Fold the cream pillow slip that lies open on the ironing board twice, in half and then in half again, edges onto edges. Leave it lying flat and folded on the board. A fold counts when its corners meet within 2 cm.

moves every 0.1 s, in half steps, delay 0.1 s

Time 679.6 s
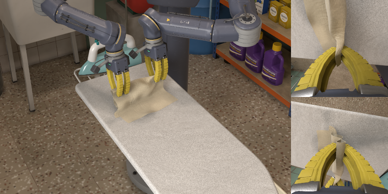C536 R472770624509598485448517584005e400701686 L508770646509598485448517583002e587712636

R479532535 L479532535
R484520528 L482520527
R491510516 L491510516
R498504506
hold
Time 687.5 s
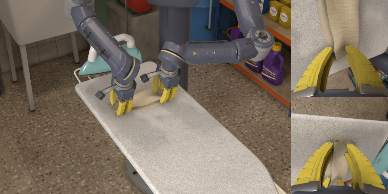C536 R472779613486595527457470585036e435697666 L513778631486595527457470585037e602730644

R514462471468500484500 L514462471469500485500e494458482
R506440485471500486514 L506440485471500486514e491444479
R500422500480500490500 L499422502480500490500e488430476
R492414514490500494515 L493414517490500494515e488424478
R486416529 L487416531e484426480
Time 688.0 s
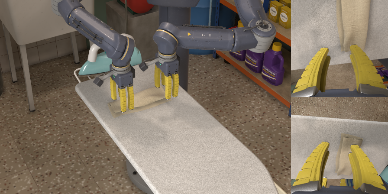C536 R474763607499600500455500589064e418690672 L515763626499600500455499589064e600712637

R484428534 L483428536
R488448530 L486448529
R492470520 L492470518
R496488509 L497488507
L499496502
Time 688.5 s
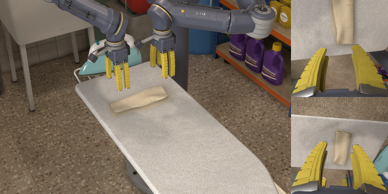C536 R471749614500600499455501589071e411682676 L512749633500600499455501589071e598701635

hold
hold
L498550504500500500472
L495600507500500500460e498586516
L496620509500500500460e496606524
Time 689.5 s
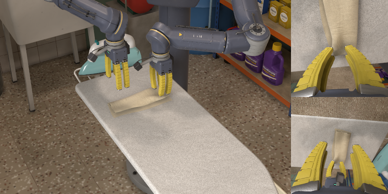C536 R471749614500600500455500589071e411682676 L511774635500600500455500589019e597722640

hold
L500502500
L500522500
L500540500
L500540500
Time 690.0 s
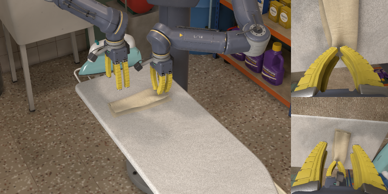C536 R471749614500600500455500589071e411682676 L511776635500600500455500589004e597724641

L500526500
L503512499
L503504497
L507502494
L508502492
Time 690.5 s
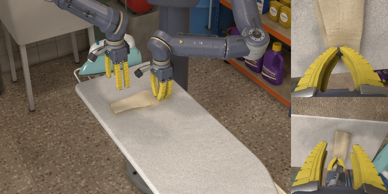C536 R471749614500600500455500589071e411682676 L512782634500600500455500589004e598728642

L509502493
L509500493
hold
hold
hold
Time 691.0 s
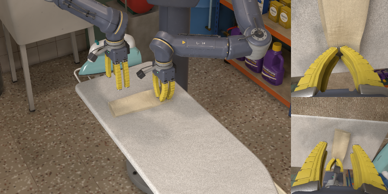C536 R471749614500600500455500589071e411682676 L514782633500600500455500589004e599728642

hold
L500482500
L500460500500500500540e498474488
L502434496e501454483
L504416491500500500540e500436478
L505404487500500500540e503422477
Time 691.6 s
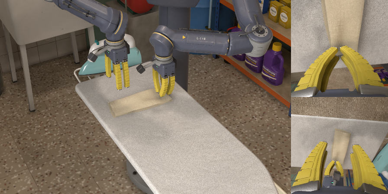C536 R471749614500600500455500589071e411682676 L514774633500600500455500589004e600722640

L506404485501500498540e502420479
L507414483501500498540e502428484
L506430485500500500536e505442489
L504460491e502468494
L502488496
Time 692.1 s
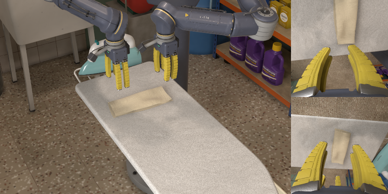C536 R471749614500600500455500589071e411682676 L516749629500600499455501589061e601702635

hold
hold
hold
hold
hold
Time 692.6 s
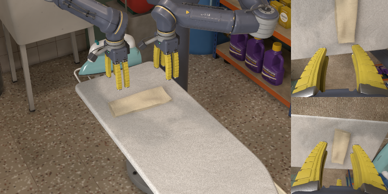C536 R471749614500600500455500589071e411682676 L516749628500600500455500589071e601702635

hold
hold
hold
hold
hold
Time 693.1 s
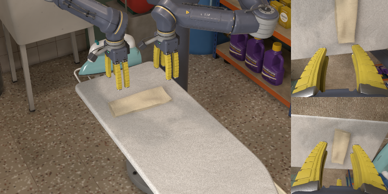C536 R471749614500600500455500589071e411682676 L516749628500600500455500589071e601702635

done
